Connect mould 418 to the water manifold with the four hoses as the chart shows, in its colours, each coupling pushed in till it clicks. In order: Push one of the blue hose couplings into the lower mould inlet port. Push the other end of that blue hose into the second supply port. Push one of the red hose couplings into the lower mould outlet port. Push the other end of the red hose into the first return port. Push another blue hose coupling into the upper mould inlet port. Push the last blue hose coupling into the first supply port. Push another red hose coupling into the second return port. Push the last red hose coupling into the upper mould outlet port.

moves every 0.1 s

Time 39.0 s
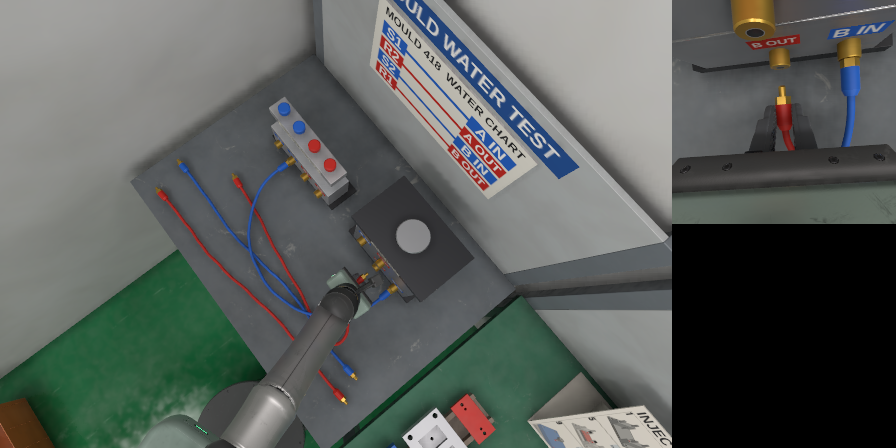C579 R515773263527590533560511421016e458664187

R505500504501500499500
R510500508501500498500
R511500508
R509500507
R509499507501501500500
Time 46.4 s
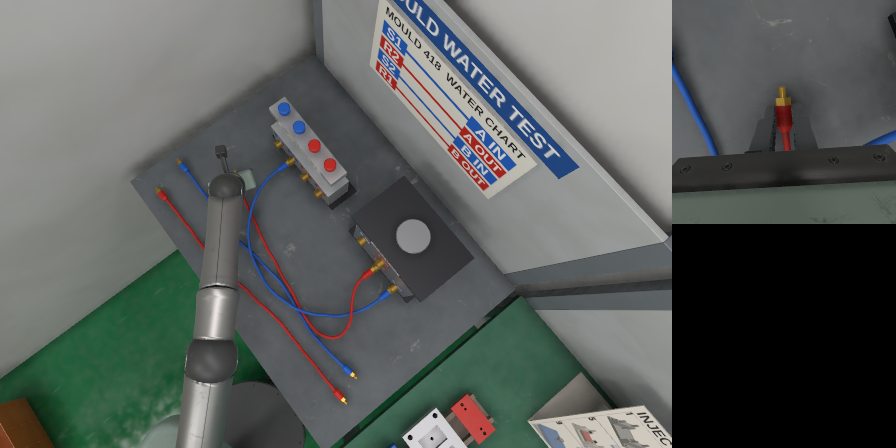C579 R433779335490591540596499527016e440706223

R501492500501518505500
R500492500501518505500
R500491500501517504500
R499492500501517504500
R499493500501517504500
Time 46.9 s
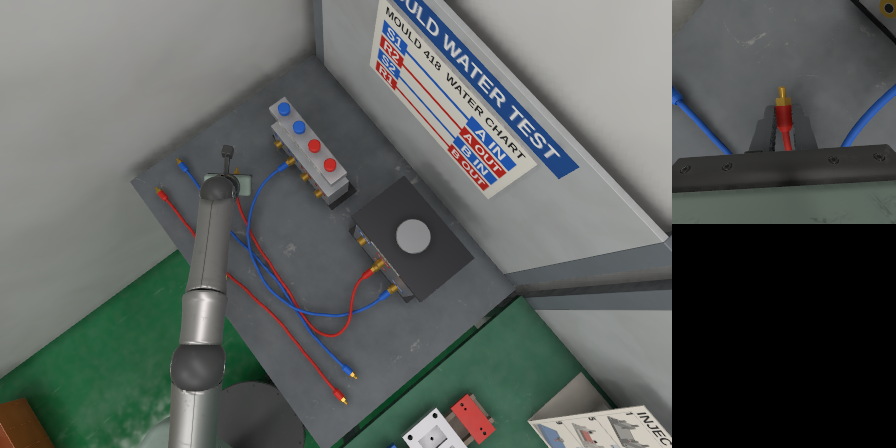C579 R433774335496589545600507493016e437699221

R498493500500517505500
R498493500500518505500
R498492500501518504500e492493498
R499492499501517504500e492492497
R503490497501517504500e491490496
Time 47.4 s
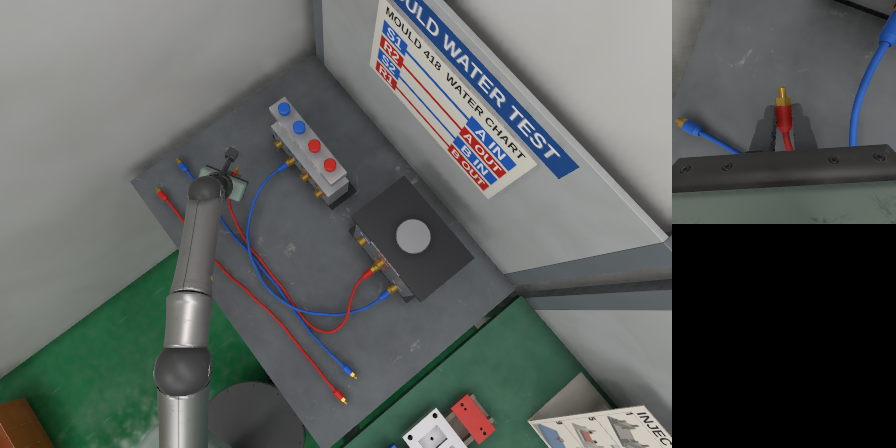C579 R432771335503589546592515464016e431695220

R506487495501516504500
R516483491501515504500
R524482488500514504500
R533486486500513503500
R540493485500512503500
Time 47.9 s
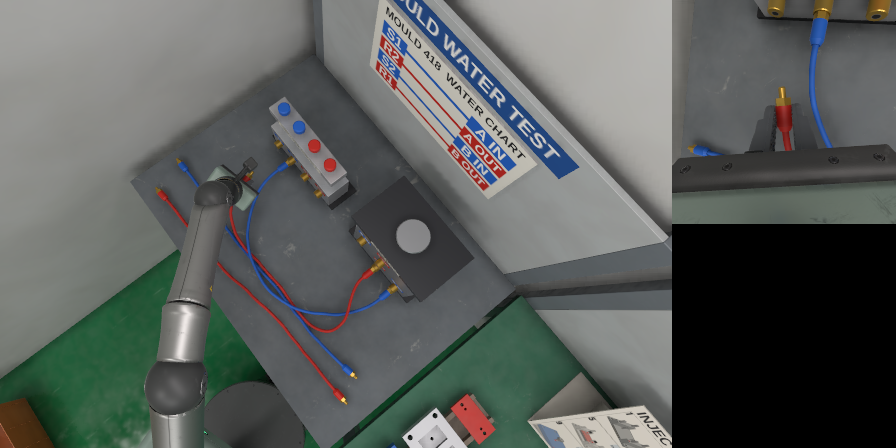C579 R442762329510588546577522440016e432686216

R545504487501512503500
R545514491501511503500
R539519497500510503500
R533519500500509502500
R524516501500507501500
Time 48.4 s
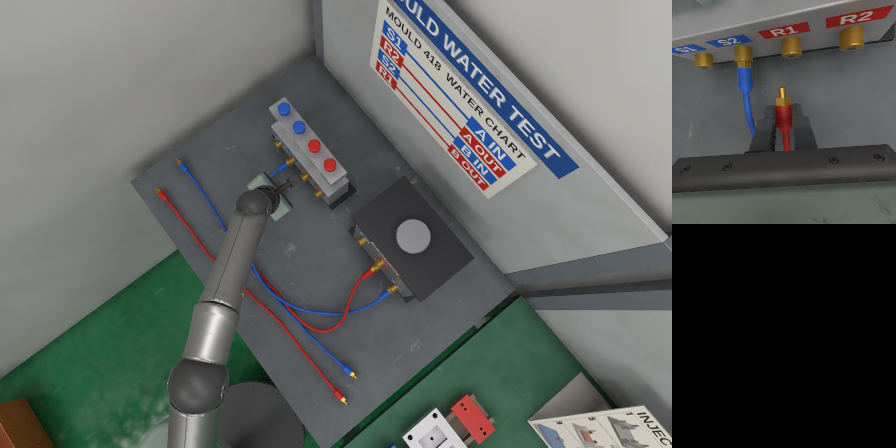C579 R466770325515589544560527425016e441688215

R515509501501504501500
R506504501
R502501500
hold
hold
R505500504500500499500
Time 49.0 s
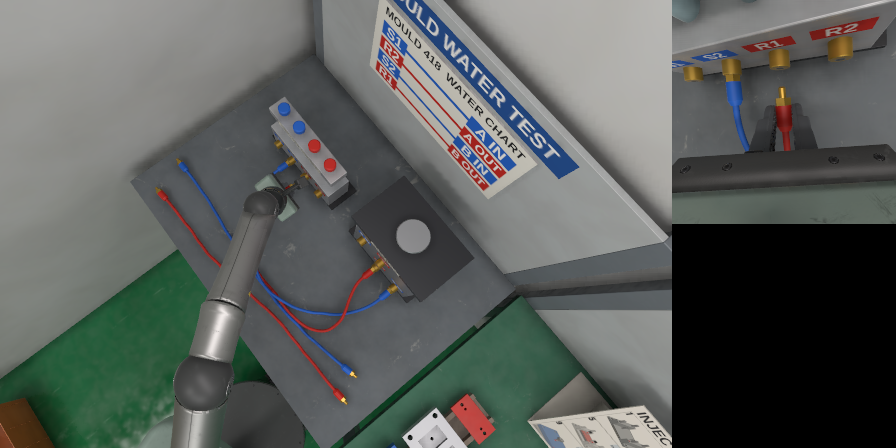C579 R469772325515589544559528424016e442690216

R509500508
R510501508500501499500
R509500508
R509500508501500500500
R510499507
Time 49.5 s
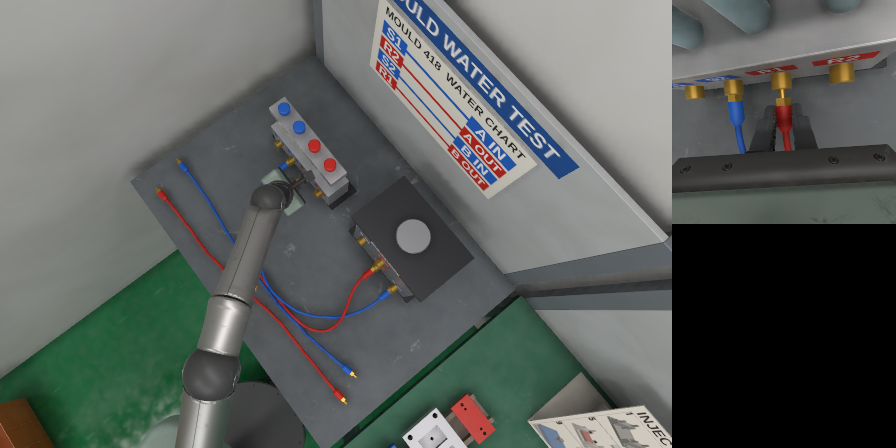C579 R473772329517588544558527423016e444696218

R510500508
R510500509
R509500508
R505500505
R502500502
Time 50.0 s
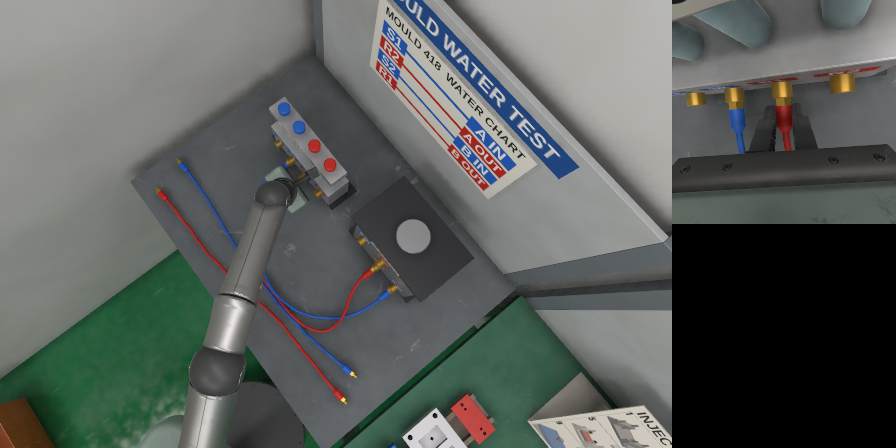C579 R475772330515589543558527423016e446699220

R499500500
R499500499
hold
hold
R499500499500500500516
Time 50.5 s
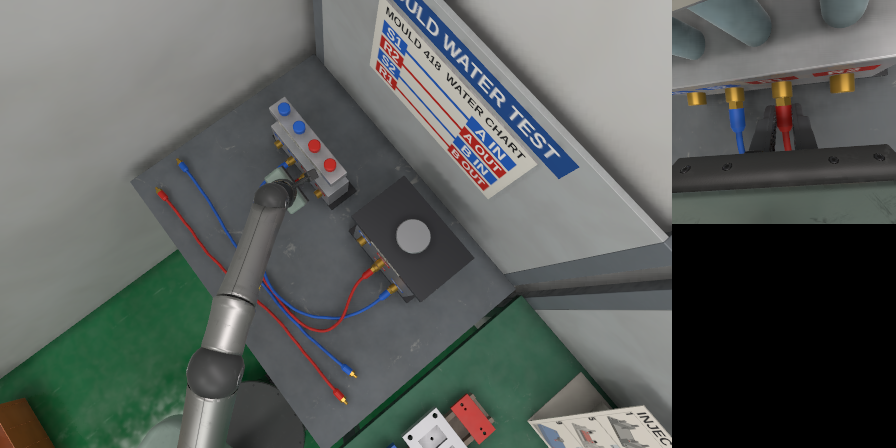C579 R475772330516588545558528424016e445697219

hold
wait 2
R500500500
hold
hold
R498494496
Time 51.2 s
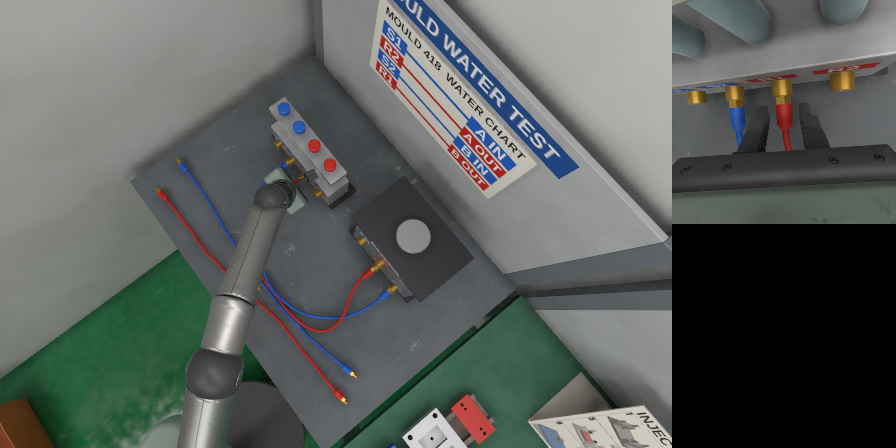C579 R474772330516588545558528424032e445696219

R497488491499501500500
R497483481499503500500
R500483471499505500500
R506488461498509500500
R511498455497513501500
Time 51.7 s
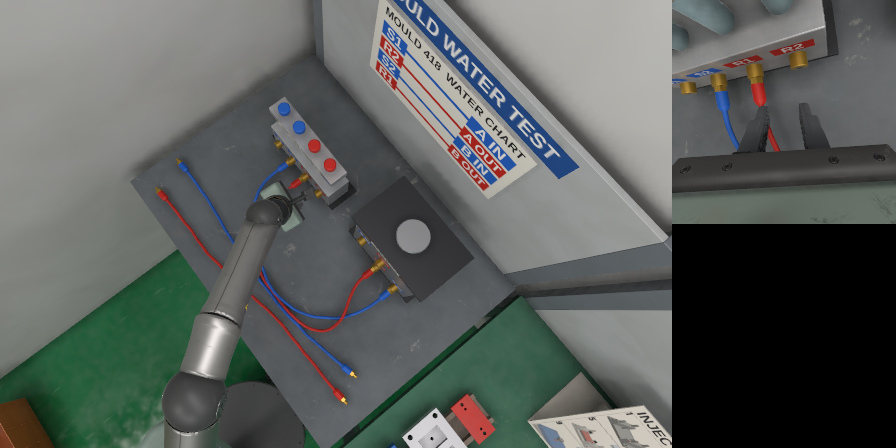C579 R475765314521589540549526417032e441681211

R515503452497516501500
R517504451497516501500
R516504452497516501500
R517504451497516501500
R515504451496516500500
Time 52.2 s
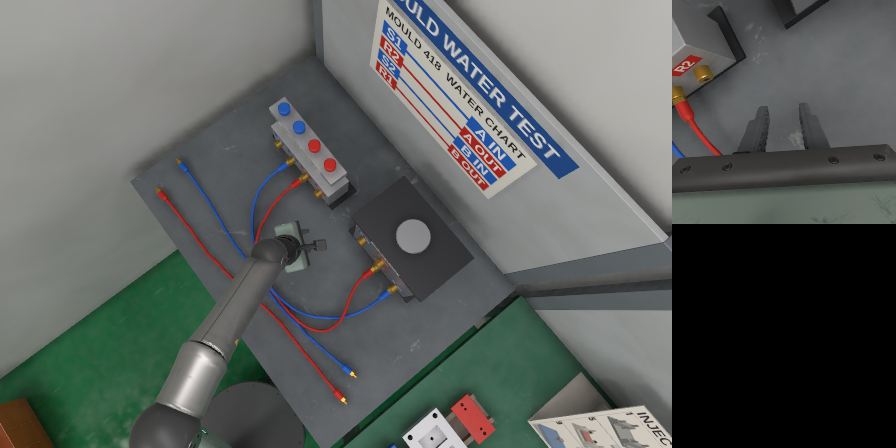C579 R483767287530591528521523405032e436667200

R516504451496516500500
R515505451497516501500
R516505450497516501500
R516504451496516501500
R516504451496516501500
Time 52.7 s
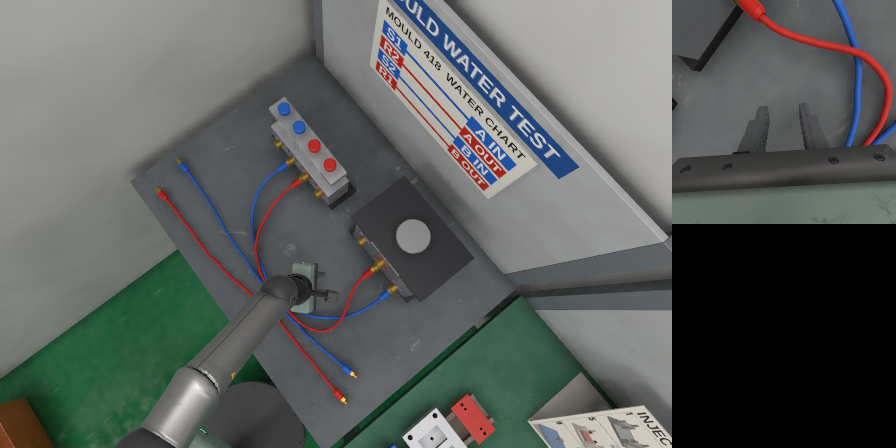C579 R492769259534593513491517402032e432660192

R515504451497516501500
R514504451497516500500
R515504451497516500500
R515504451497516501500e505493489
R515504450496516501500
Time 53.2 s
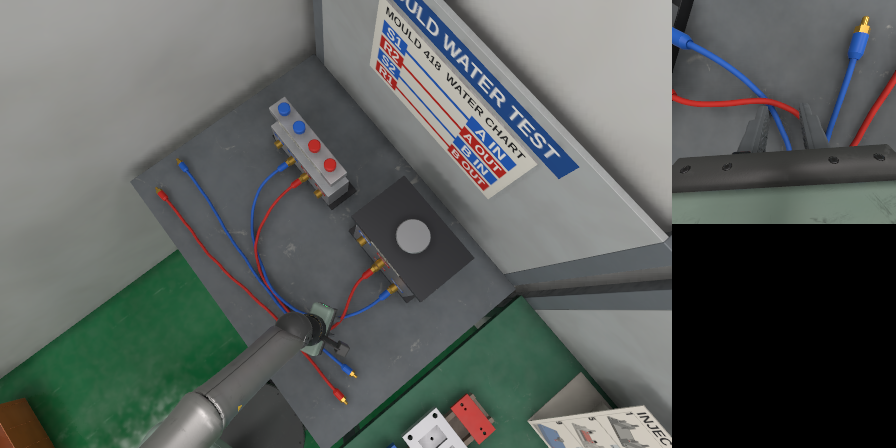C579 R499771234535594499464513408032e432655186

R515504451496515501500
R513504453497515501500
R513503456498514501500
R509502468498510500500
R506502480498507500500
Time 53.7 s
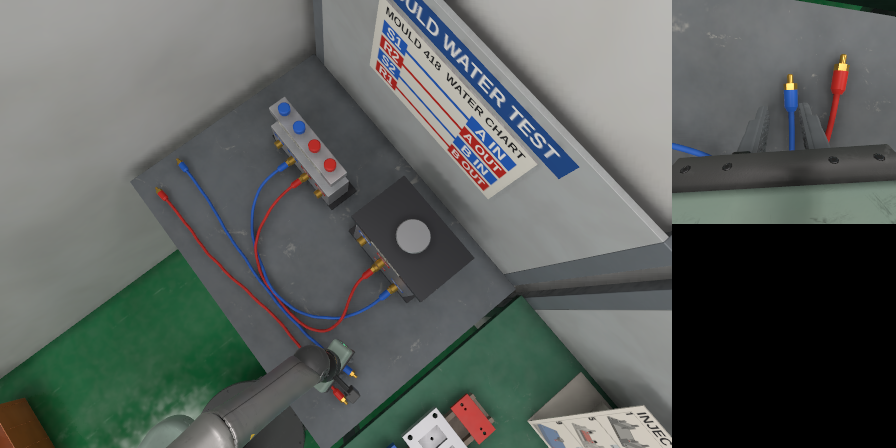C579 R505773209531594485440508420032e434653182

R503501490
hold
hold
hold
R501505500500501500500
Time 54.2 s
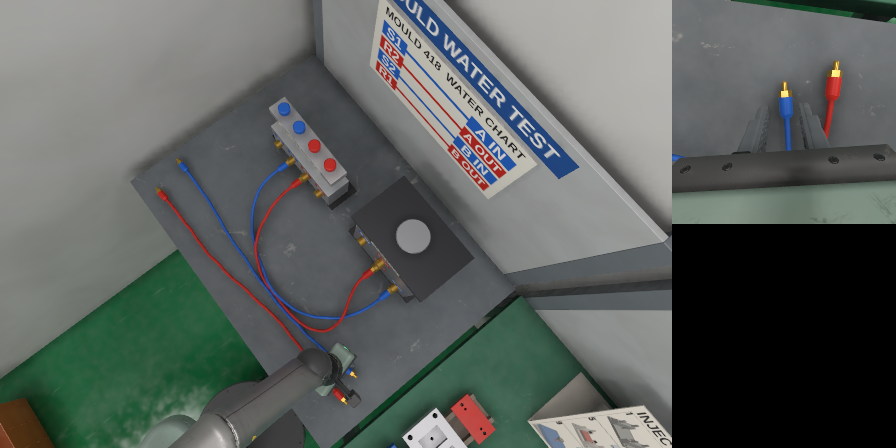C579 R506773207531594484439507421032e435653182

R503511499500501500497
R504516498500501500500
R503518497
R501515499
R500510500
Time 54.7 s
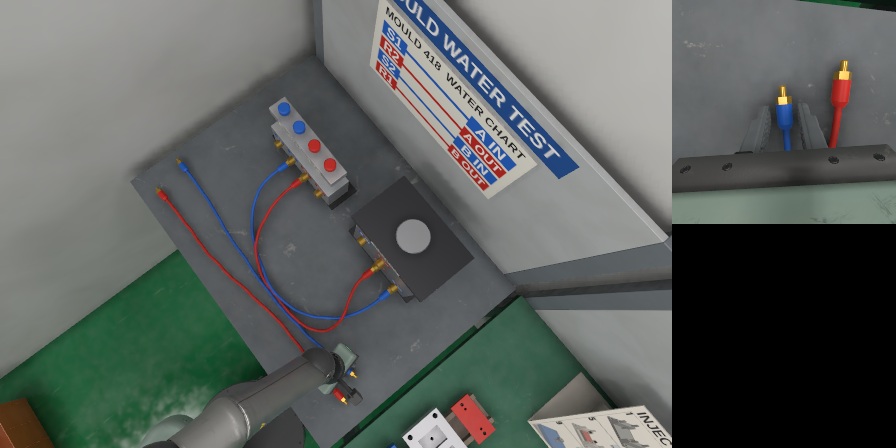C579 R507782207531594484438507422029e438657188

R500505500
hold
hold
R500500500500500500471
hold
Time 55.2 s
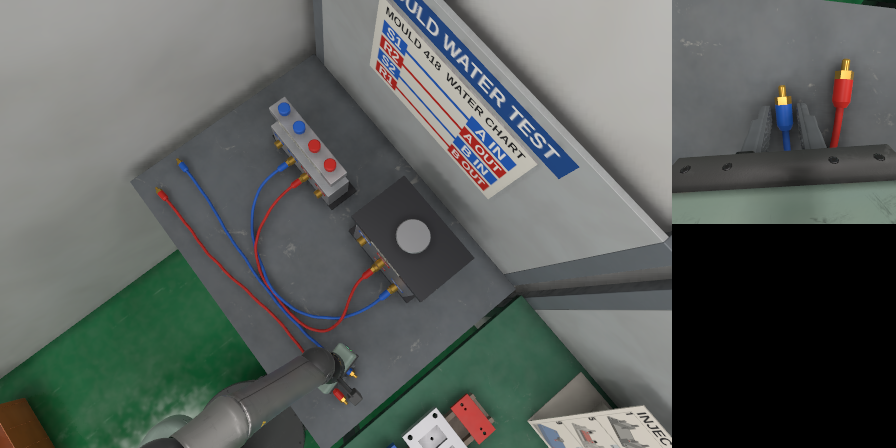C579 R507782207531594484438507422017e438658189

hold
hold
hold
hold
R500499500500498500500
R500497500500495500500
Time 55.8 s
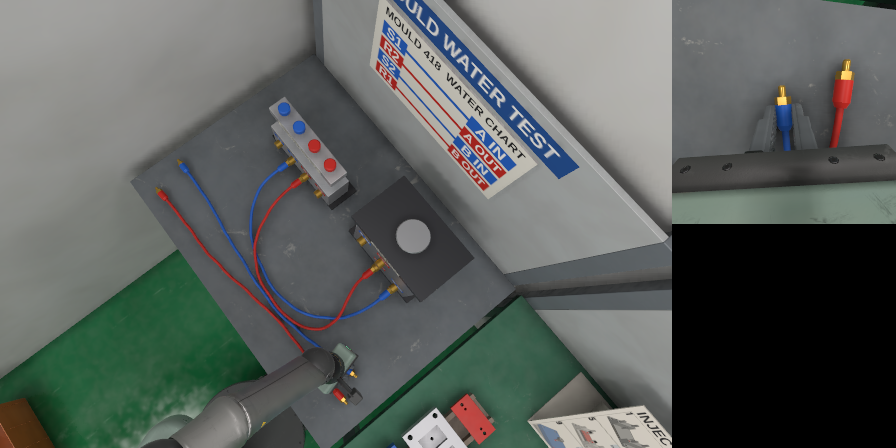C579 R507782207531594484439507421016e438658189

R501495501501492500500
R501494501501488500500
R500492501501484500500
R500491502501482499500
R500491502501482499500
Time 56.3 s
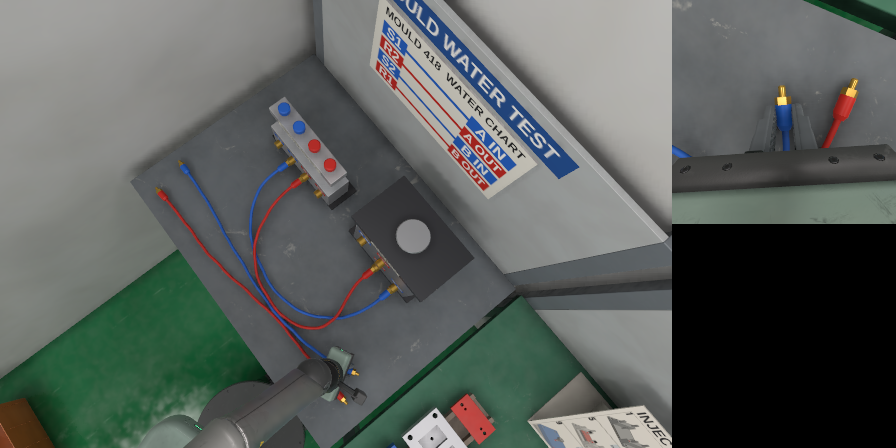C579 R508778207535594495463509407016e438653181

R499491503501482500500
R498491503501482500500
R497492504501481500500
R495493504501481500500
R494492504501482500500
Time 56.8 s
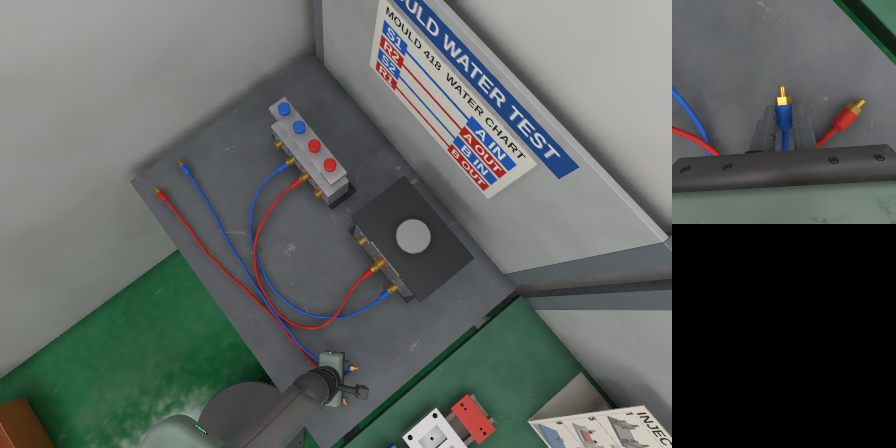C579 R506774209534593509498510401016e441648171

R493492504501482500500
R494493504501481500500
R494493507501482500500
R494492511501483500500
R494491519501485501500
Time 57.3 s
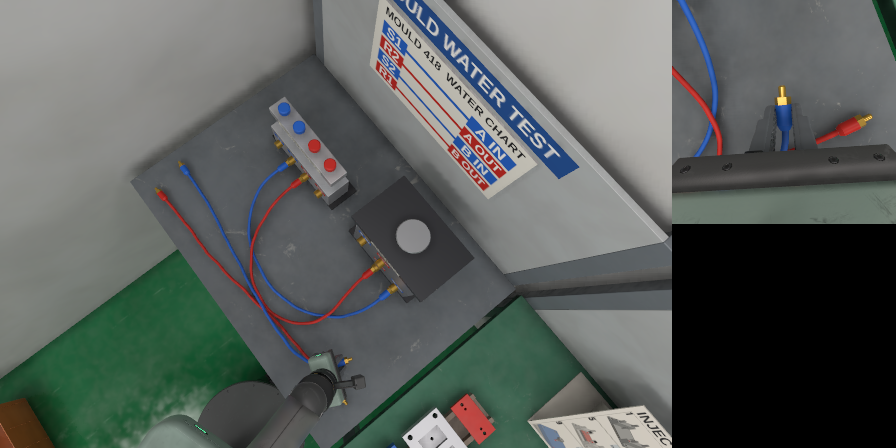C579 R502769214529593522532512406016e444645160

R494490528501488501500
R494488539501491500500
R494487547501493500500
R495487551501493500500
R495487552501494500500
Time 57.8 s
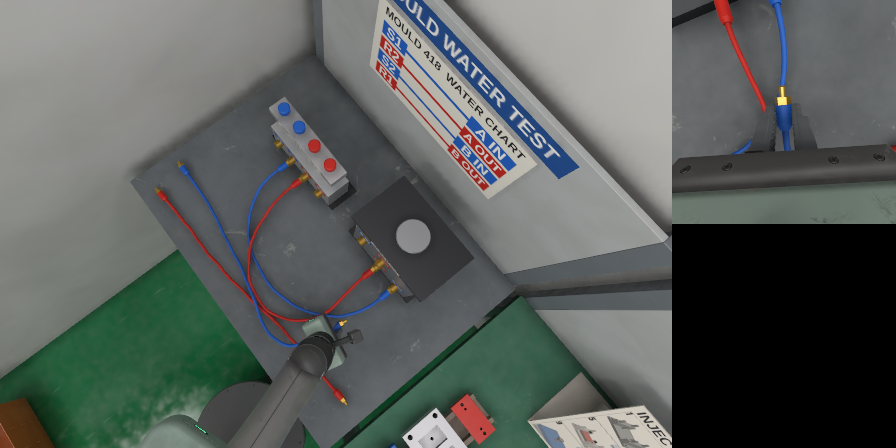C579 R500762238525593528547513413016e447647165

R497487552501494500500
R499487552500494500500
R503488552500494500500
R507489551501494499500
R508490546501495499500
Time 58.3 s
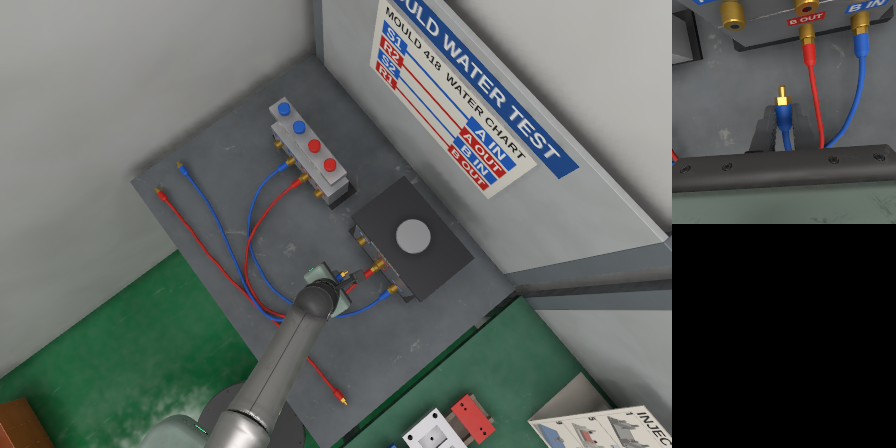C579 R502756267522593530556513419016e452655178

R508492538501495500500
R507495527
R505497517501498500500
R501497509
hold
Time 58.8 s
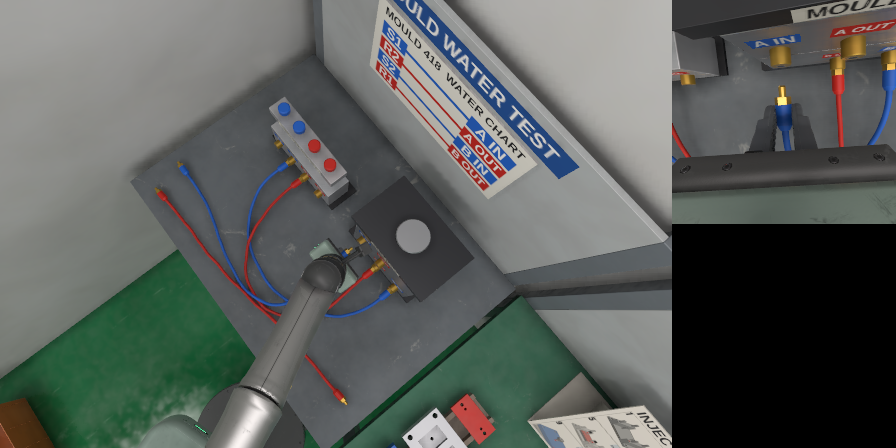C579 R504753278520593532560514421016e456661185

hold
hold
R505500504
R510501507500501499500
R511501508
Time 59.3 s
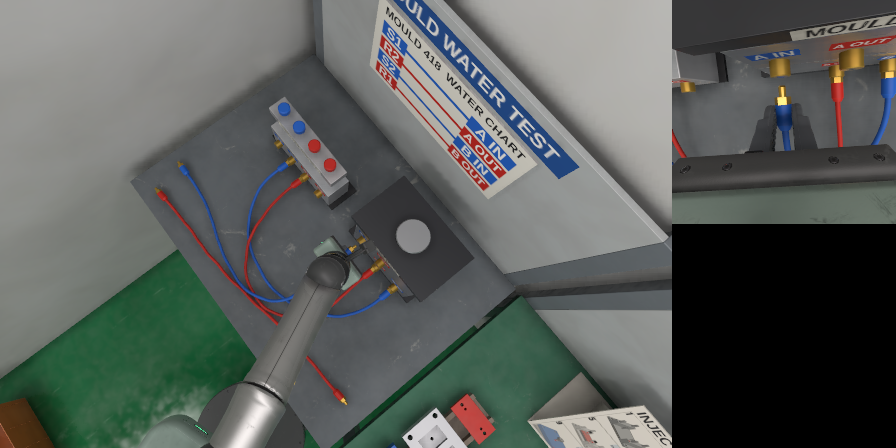C579 R507754279521592532560514421016e457663187

R509500508
R509500507
R509500507501500500500
R510500508
R510500509
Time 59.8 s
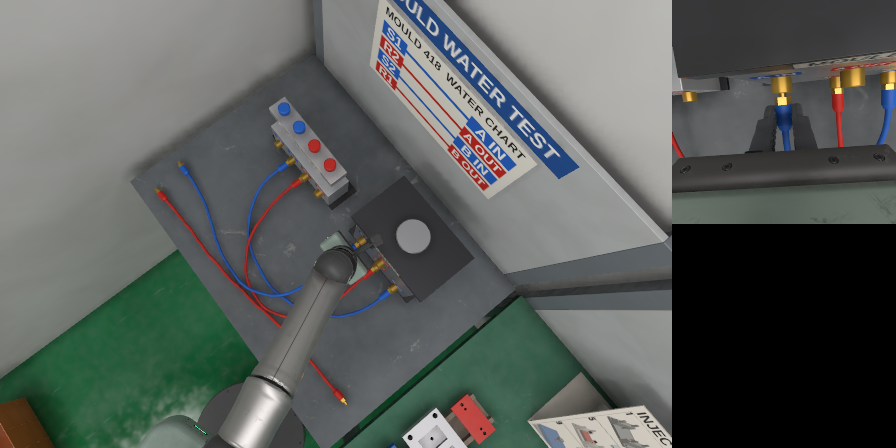C579 R511753282520593531559514421016e459666189

hold
R505501505
R502501502502500498500
R499501500
R499500499
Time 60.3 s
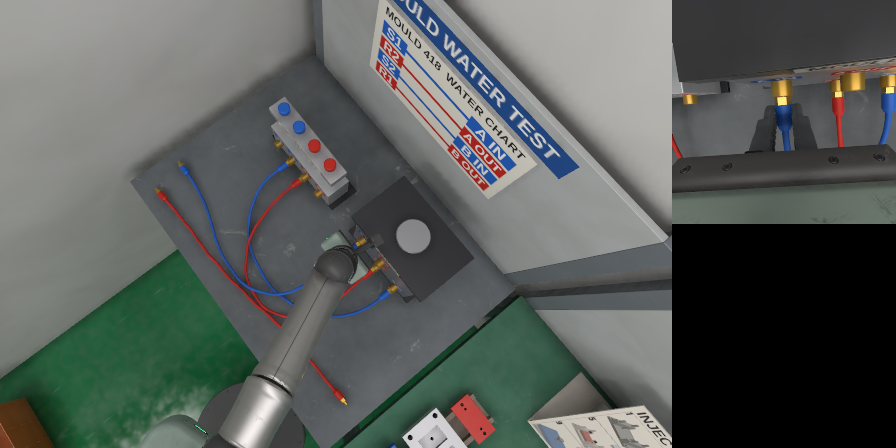C579 R511753282521592532560514421016e459666189

R499500499
hold
hold
R499500499500500500516
hold
hold
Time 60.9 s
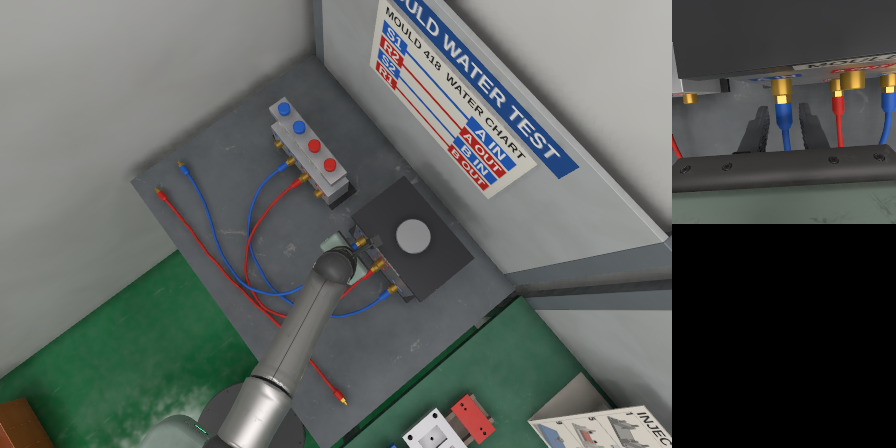C579 R511753282521592533560514421032e459665189

hold
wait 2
R497494497e501497495
R494486495500499500500
R486479495500497500500
R477478500501494499500
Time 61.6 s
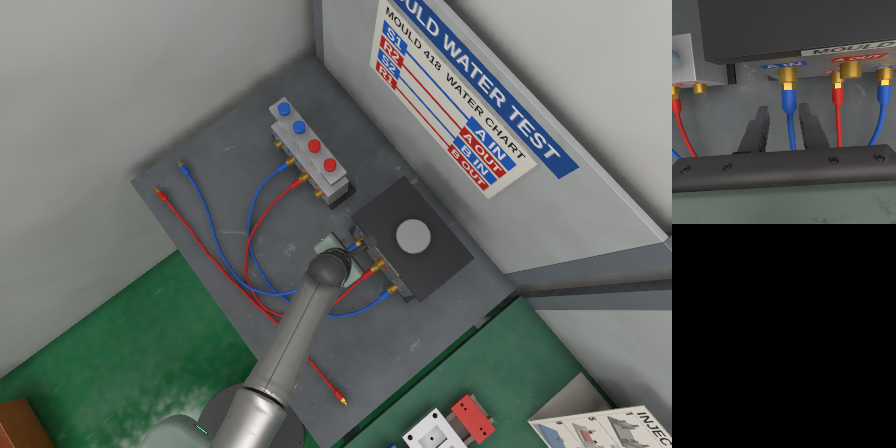C579 R506747281521592534563514423032e457662185

R468485509502490498500
R461495518502486498500
R457503524503484497500
R456508525503483497500
R456510525503483497500
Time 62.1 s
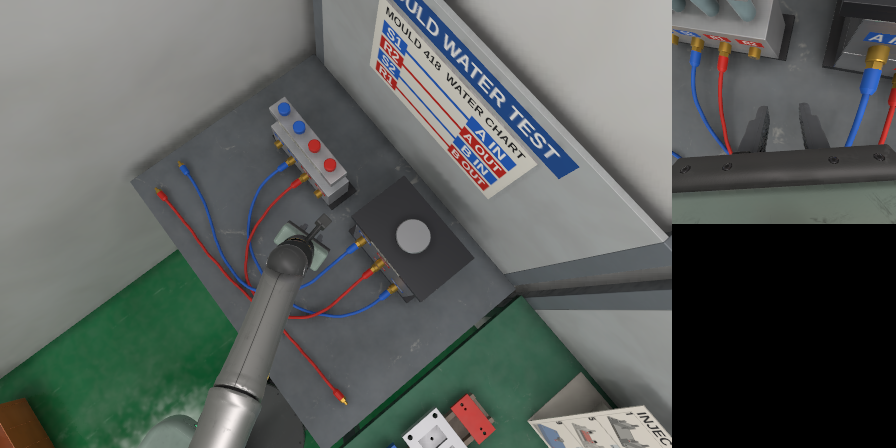C579 R484746292514589543582513445032e452660185

R456511525504483497500
R455510525504483497500
R455510525503483498500
R455510525503483498500
R456511524503483497500
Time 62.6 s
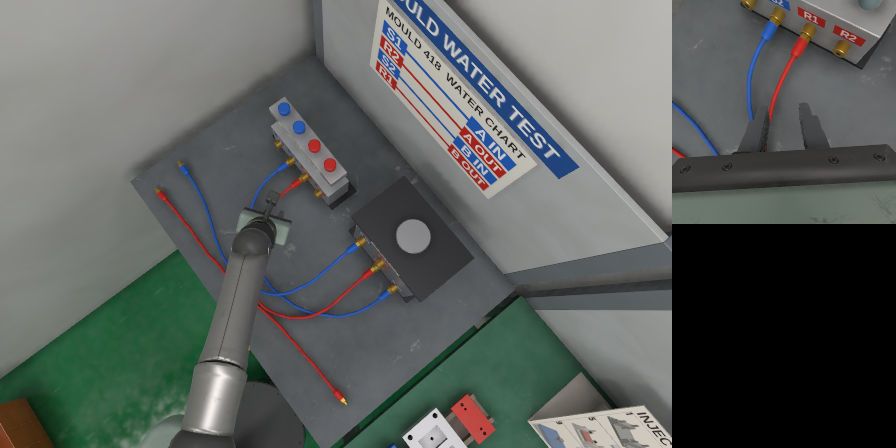C579 R462751305505586551595511472032e450665193

R455511524504483497500
R455510525504483497500
R456510524503483497500
R455510524503483497500
R455511524504483498500
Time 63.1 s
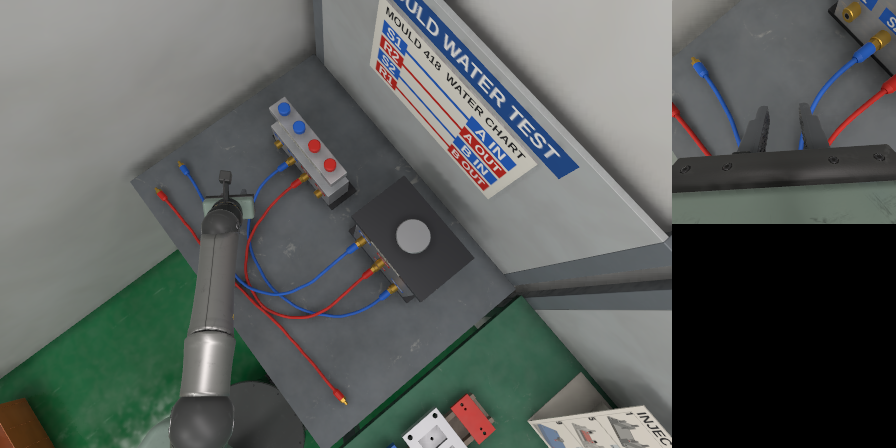C579 R434758320491583556599505509032e447674203

R456513524504483498500
R456514523504484497500
R456515522504484497500
R456516522503483497500
R458517522503483497500
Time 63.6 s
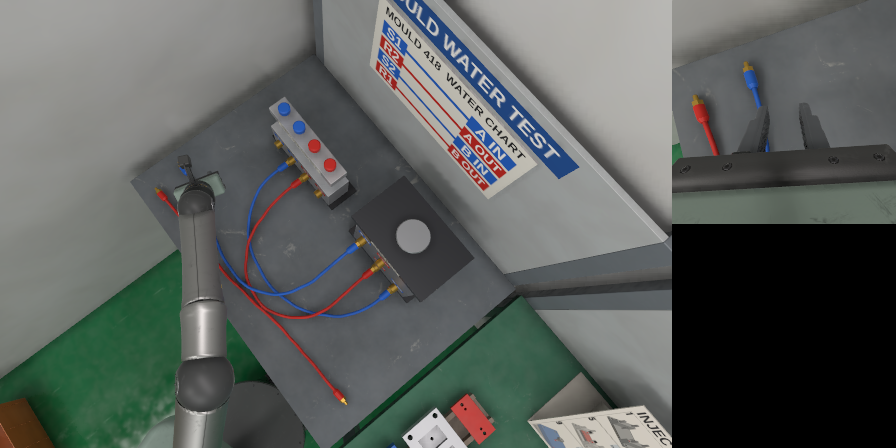C579 R410766334477580555591498540032e442690216

R458517522504484498500
R462515520504485498500
R472511514502489498500
R482507509501493499500
R491503505
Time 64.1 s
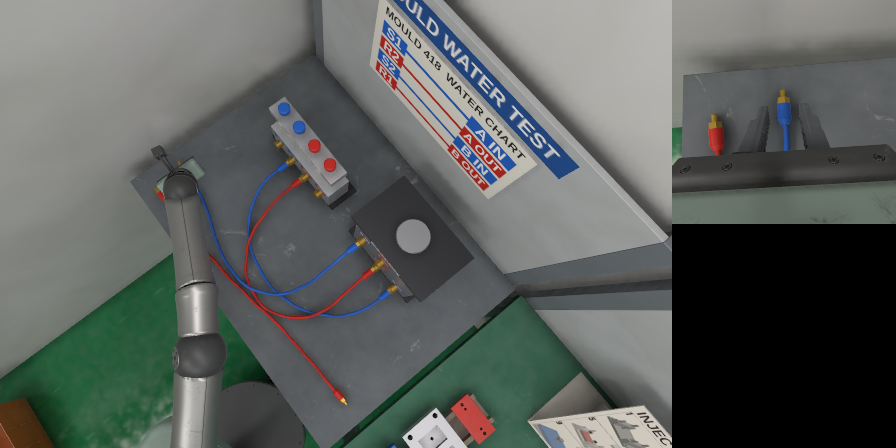C579 R395772342468579553581494558032e434708225

R497501501501499500500
hold
R501500500
R500501501
R499505502
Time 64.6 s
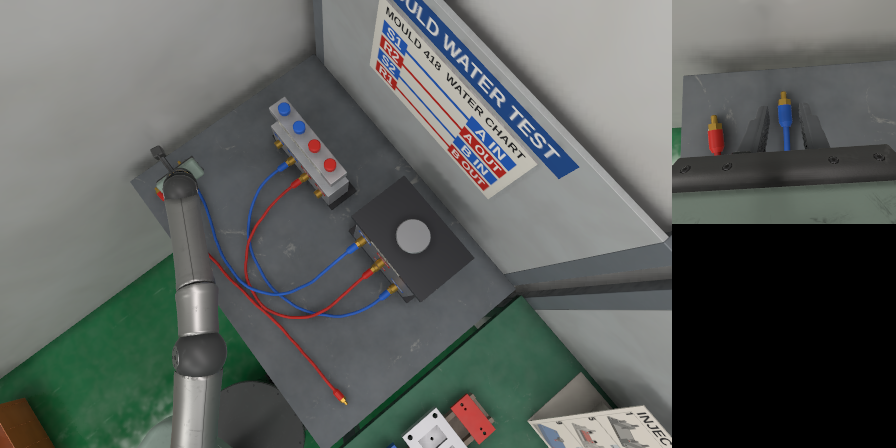C579 R394773342468578553580493559032e434708225

R498510504500500500497
R498516506500499500500
R498518505
R499515503
R500509501
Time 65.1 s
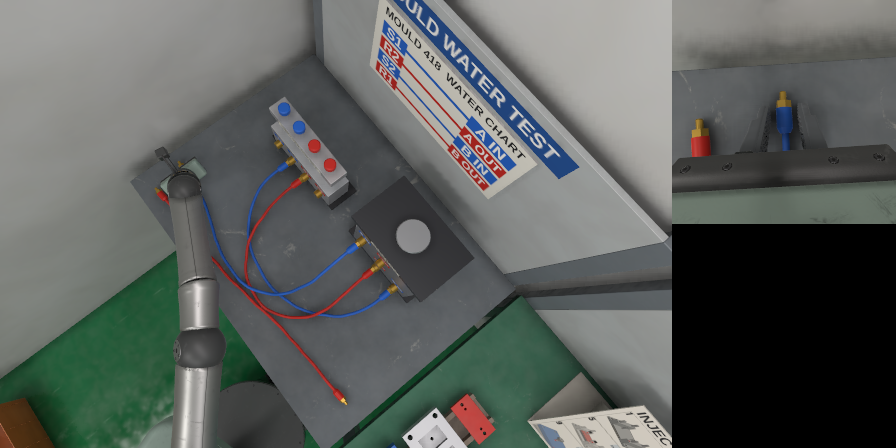C579 R393781345467579553580493560029e432716227

R500504500
R500502500
hold
R500500500500500500471
hold
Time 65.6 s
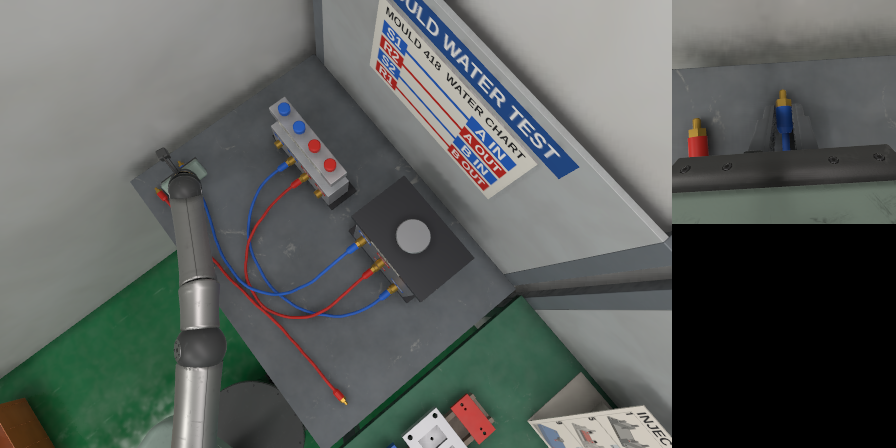C579 R393782345467579553580493560017e432717227

hold
hold
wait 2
R500497500500502501500
R500494500500504502500
R502489501501508503500
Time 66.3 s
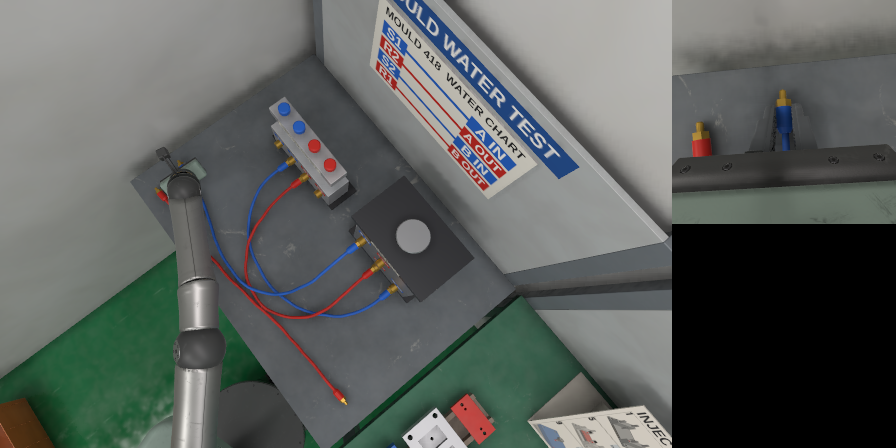C579 R393780345468578554583495556016e432715227

R503486501501511505500
R506483501501513506500
R511482502501515507500
R514482502501516507500
R517483502501516507500e503481493
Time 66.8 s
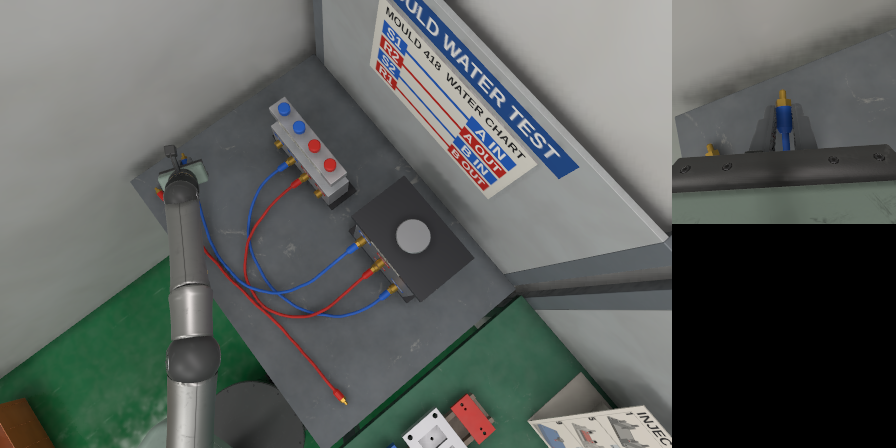C579 R399770346476573564595505531016e433703224

R518485501501516507500
R519487501501516508500
R519489502501516507500
R521493502500516507500
R522497502501516507500
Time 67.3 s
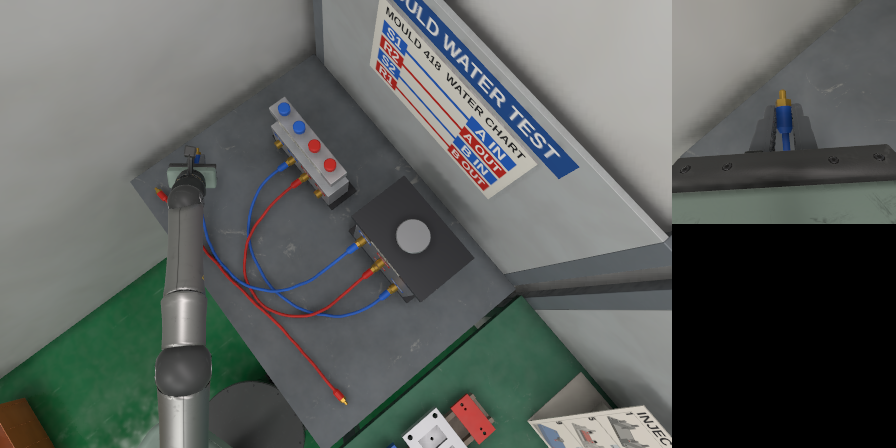C579 R410765346487569571598519501016e431695220

R524501501501517507500
R523503501501517507500
R524504501501516507500
R524504501501516507500
R525504501501516507500
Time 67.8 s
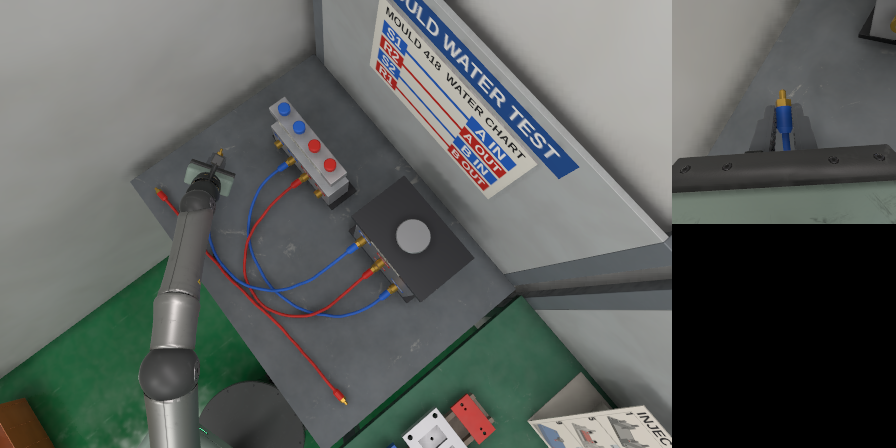C579 R422766347499566575591531474016e426692219

R524504501502516507500
R524505500501516507500
R523504500501516507500
R524505501501517507500
R524505501501517507500
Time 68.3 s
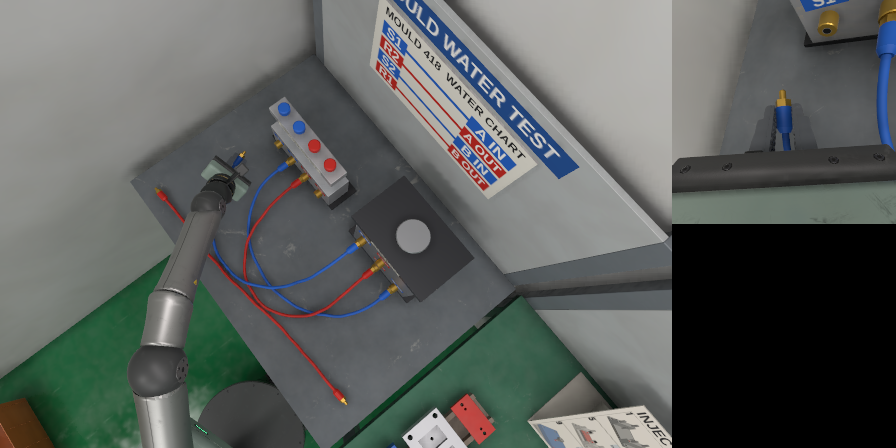C579 R437769347515565574571545446016e420694220

R523505500501516507500
R521504500501514506500
R518504500501512505500
R512502500501509504500
R507502500501505502500
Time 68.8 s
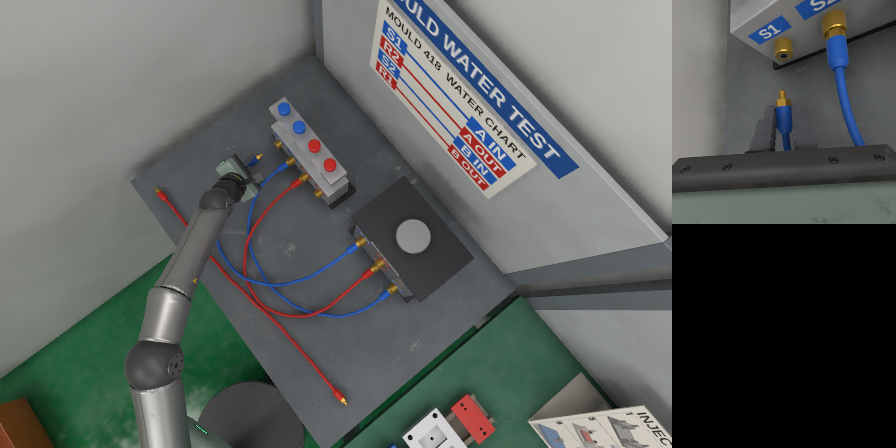C579 R446771347525566571552553433016e417699222

R504502500500502501500
hold
hold
hold
R505499504
R511499509
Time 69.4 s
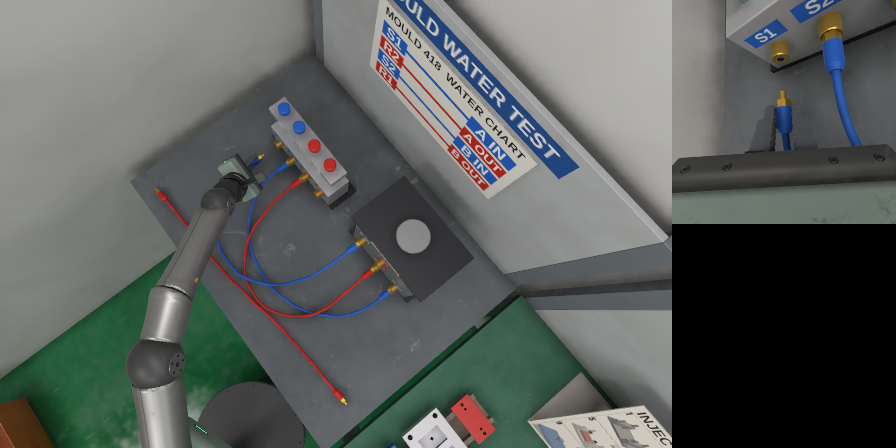C579 R447771347525566571552553432016e418700223

R515500511
R515500511
R512500510501500500500
R510501508
R508500508
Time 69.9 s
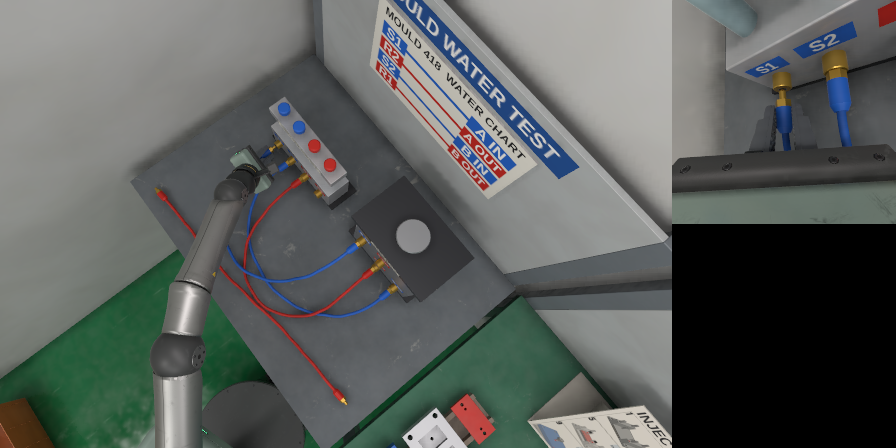C579 R455771353525566571552553433016e425708225

R509500507
R510499508
R510499508
hold
R504500504
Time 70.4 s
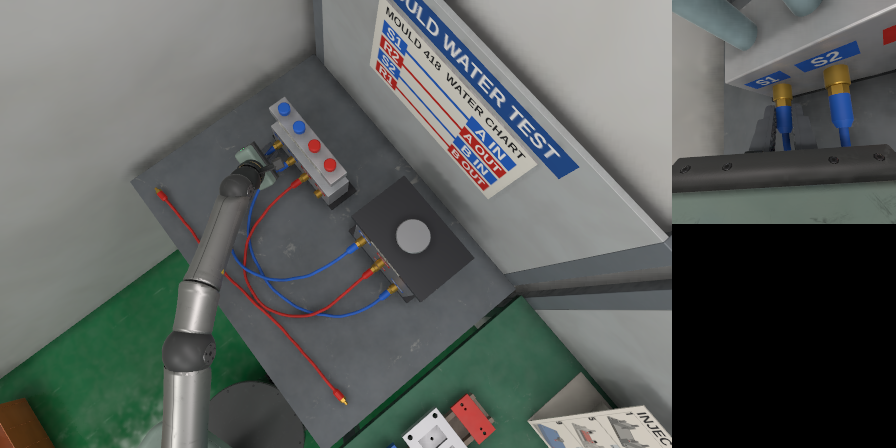C579 R457771354524567570551553432016e428712226

R501500502
R498500499
R498500499
hold
R499499499
hold
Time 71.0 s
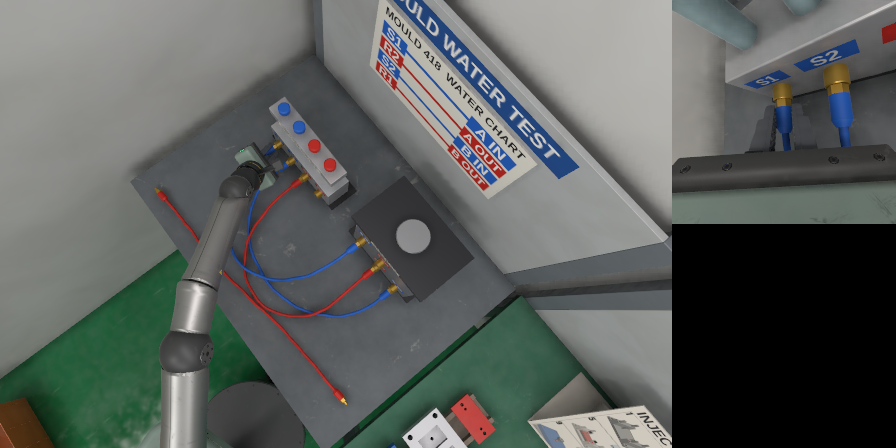C579 R457772354525566571551553433016e427711226

R499499499500500500516
hold
R499500499
hold
hold
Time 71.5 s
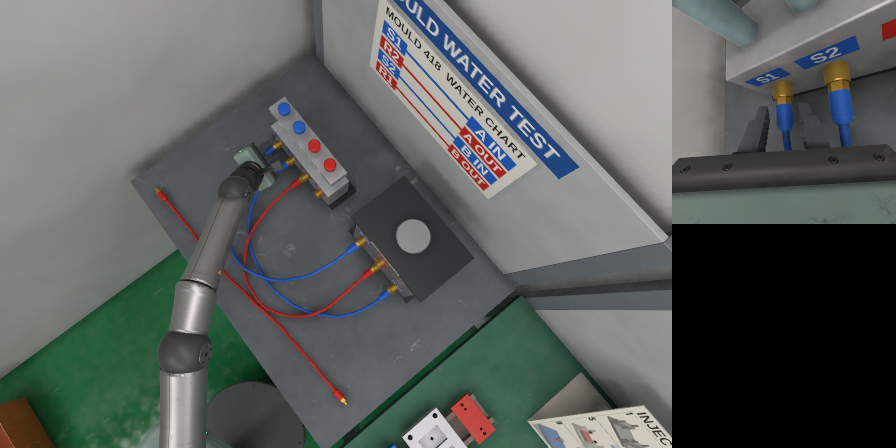C579 R457771354525566571551553433032e426710226

hold
R497495494
R494491488
R488486483499498499500
R484487481498495498500
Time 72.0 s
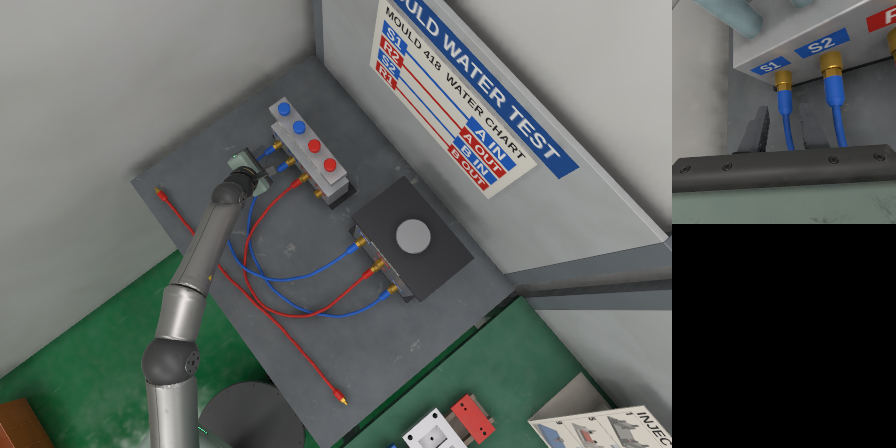C579 R454768349524566571553553433032e423701223

R479490483497490496500
R477496488496487494500
R476499492496485494500
R475500493496484494500
R476500493496484494500
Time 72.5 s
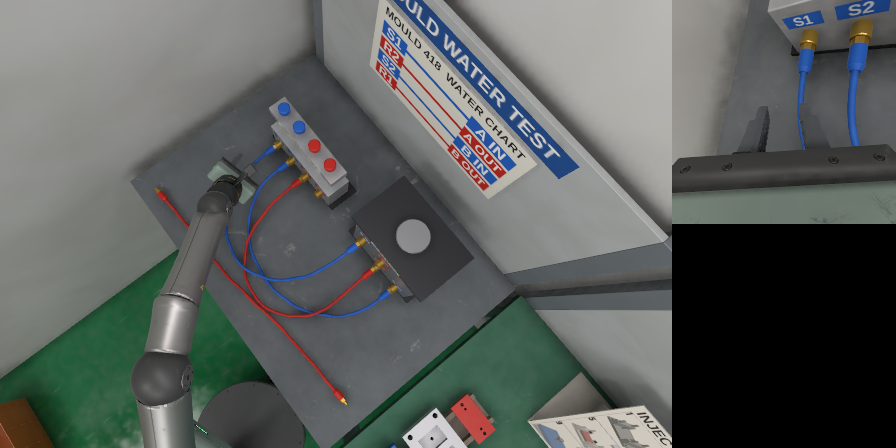C579 R440765343512569571575541448032e424690218

R475500492496484494500
R475499492496485494500
R475500492496484494500
R475502492495484494500
R476500492496484493500
